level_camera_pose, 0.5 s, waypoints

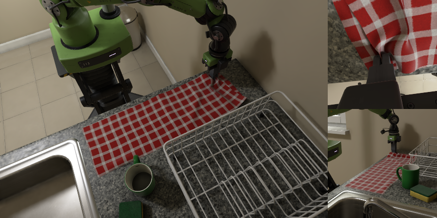R 168 663 537, 4 100 2, -90 4 -44, 2. Camera 1598, -4 87 50, 100 5 0
R542666384504600502410504456002

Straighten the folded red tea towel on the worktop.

R546665390504600502410504456000
